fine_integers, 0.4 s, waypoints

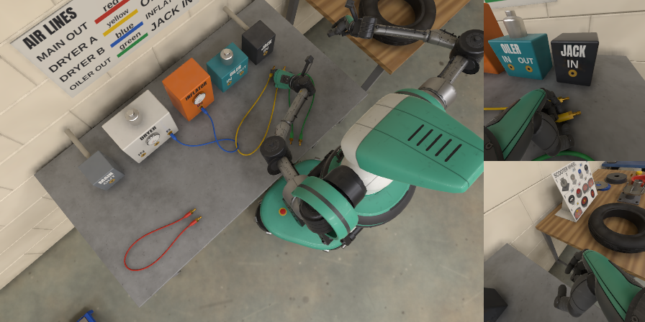R 486 -413 158, 50 39 -77, 26 -92 -30, 13, tips 18 27 106, 17 67 107, 7 44 74, -10 40 66, -22 39 59. L 526 -207 1, 28 -45 -85, -85 -52 0, 12, tips 17 -28 107, 17 -66 108, 6 -43 75, -10 -40 66, -21 -39 59. Base. Camera 124 448 1347, 17 -17 -97, -69 -72 1
48572,-41341,15816,-26447,-2271,-8023,1304,1752,2736,10627,1727,6688,10750,660,4391,7440,-1014,4007,6630,-2170,3940,5922,52586,-20676,75,24280,-13642,7022,1203,1688,-2783,10657,1730,-6645,10767,620,-4325,7469,-974,-4017,6637,-2123,-3913,5949,0,0,0

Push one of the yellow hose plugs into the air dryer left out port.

48581,-41334,15823,-26450,-2273,-8024,1344,1770,2693,10638,1717,6672,10750,660,4396,7454,-1017,4013,6647,-2115,3959,5844,52674,-20664,-322,24270,-13640,7028,1215,1691,-2778,10658,1662,-6622,10768,616,-4325,7478,-981,-4099,6598,-2060,-3915,5946,1,1,0
